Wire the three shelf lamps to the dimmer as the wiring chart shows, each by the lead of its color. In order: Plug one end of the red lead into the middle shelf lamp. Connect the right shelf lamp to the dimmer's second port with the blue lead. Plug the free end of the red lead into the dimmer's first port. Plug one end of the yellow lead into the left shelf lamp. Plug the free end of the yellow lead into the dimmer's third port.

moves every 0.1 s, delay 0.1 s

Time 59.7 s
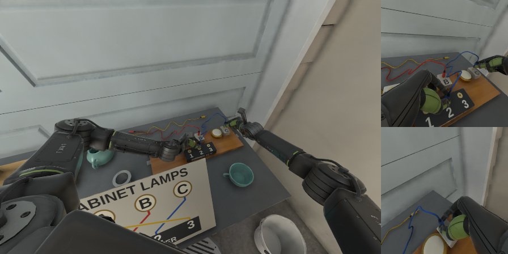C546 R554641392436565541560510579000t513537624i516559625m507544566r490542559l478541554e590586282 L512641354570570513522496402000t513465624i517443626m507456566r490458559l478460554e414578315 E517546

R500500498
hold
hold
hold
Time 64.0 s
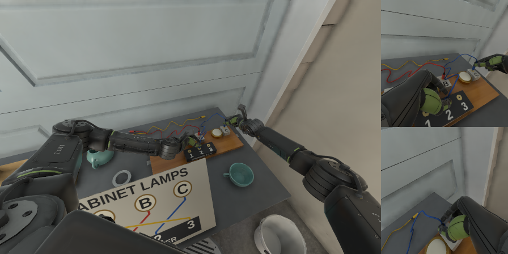C546 R554637394436565541560510579000t515535624i516557625m506544574r490540566l478539559e590584283 L512638355570570513522496402002t515466624i516442626m506457574r490459566l479461560e413579314 E517546

Rt502512496i502488496m500500497r500500497l501500497 Lt500497499i501504499
Rt502516494i503485494 Lt501492497i502508497m500500498r500500498l500499498
Rm500500497r500500497 Lt502485495i503514494m500500497r500500497l501500497
Rm500500497r500500497l501501498 Lt501484495i502515494m500500497r500500497l501499497
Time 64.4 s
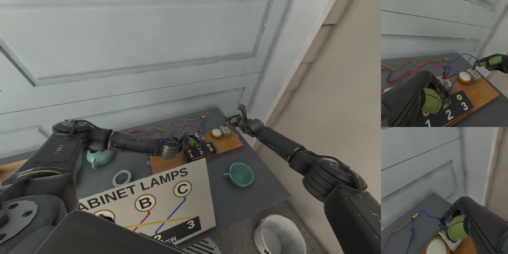C546 R554638394436565541560510579000t516538623i518554624m506544571r491540563l479539557e590584283 L512638355570570513522496402000t515463623i517446624m506457572r490459564l479461558e413579314 E517546

Rm500500497l501501498 Lm500500497r500500497l501499497
Rm500500497r500500497l500500498 Lm500500497r500500497
R500499497m500500497l500500498 L500500499t502485494i503515494m500500497r500500497l500500498
R500500497m500500497r499501497l500500498 L500501498t502486495m500500497r500500497l500500498
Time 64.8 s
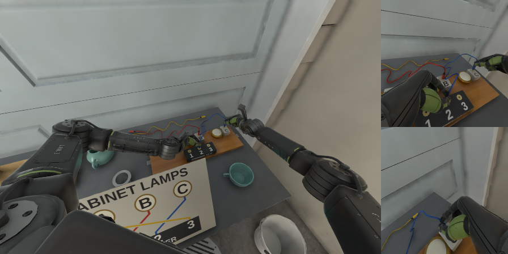C546 R554638394436565541560510579000t516538623i519554624m506544567r491540559l479540554e590584283 L512638355570570513522496402000t515462624i516446625m506456568r490460560l479460555e413579314 E517546

R501502496 L500503498t501487495i502513495m500500497l500500498
R501505496m500501497l500501498 L500505498i501512495m500500497r500499497l500499498
R501508496 L500508498t500488496m500500497l500499498
R501511497r500501499l500501499 L500511498t501488496i502511496m500499498
